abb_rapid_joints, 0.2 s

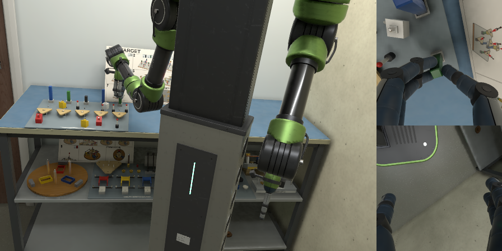R joints 0 -47 123 0 -104 0, 129 -220 758, 21 0 -98, 98 0 21, 126, tips 0 -75 146, 12 74 147, -12 74 147. L joints 56 14 99 29 -85 136, 406 609 916, 0 0 -100, 99 12 0, 7, tips 0 12 145, 12 -12 146, -12 -13 146. Torso joints 653. Base. Camera -948 -214 1509, 86 28 -42, 36 -93 12
T_ROB_R: MoveAbsJ [-0.2,-47.4,122.9,0.0,-103.6,0.0], vmax, fine, tool0;
T_ROB_R: g_MoveTo 126.1;
T_ROB_R: Set_thumb [0.0,-74.9,145.6];
T_ROB_R: Set_index [11.5,73.7,146.7];
T_ROB_R: Set_middle [-11.5,73.7,146.7];
T_ROB_L: MoveAbsJ [56.2,14.1,99.1,29.4,-85.2,135.8], vmax, fine, tool0;
T_ROB_L: g_MoveTo 7.4;
T_ROB_L: Set_thumb [0.0,12.2,144.9];
T_ROB_L: Set_index [11.5,-11.5,145.6];
T_ROB_L: Set_middle [-11.5,-13.2,146.2];
Set_torso [652.8];
Set_base [0.0,0.0,0.0];

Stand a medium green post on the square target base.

T_ROB_R: MoveAbsJ [-0.1,-47.4,122.9,0.0,-103.6,-0.1], vmax, fine, tool0;
T_ROB_R: Set_index [11.5,73.6,146.8];
T_ROB_R: Set_middle [-11.5,73.6,146.8];
T_ROB_L: g_MoveTo 0.0;
T_ROB_L: Set_thumb [0.0,7.1,142.9];
T_ROB_L: Set_index [11.5,-8.5,144.6];
T_ROB_L: Set_middle [-11.5,-7.2,144.2];
Set_base [-0.2,0.0,0.0];
